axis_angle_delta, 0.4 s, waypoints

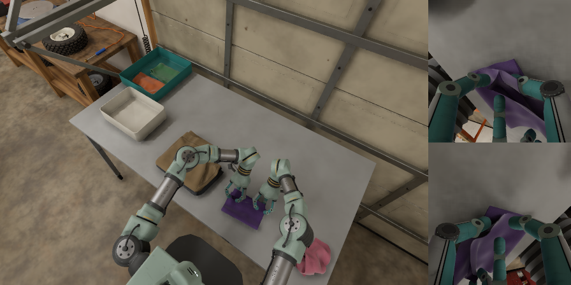R 521 -51 853, -48 -5 -88, -87 -10 48, 30, tips 0 -23 147, 20 11 147, -20 11 147. L 492 86 852, -48 -5 -88, 87 9 -48, 31, tips 0 23 147, 20 -12 147, -20 -12 147. Base. Camera 86 -95 1959, 45 33 -83, 59 -81 0

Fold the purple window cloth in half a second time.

right position: 1.9 0.1 0.2; rotation: 0.10 -0.99 0.00 4.9; gripper: 3.0; thumb: 0.0 0.0 0.0; index: 0.1 0.1 0.0; middle: 0.0 0.0 0.0
left position: 2.3 0.2 0.1; rotation: 0.04 -1.00 0.01 5.4; gripper: 3.1; thumb: 0.0 0.0 0.0; index: 0.0 0.0 0.0; middle: 0.0 0.0 0.0
base: 0.0 0.0 0.0
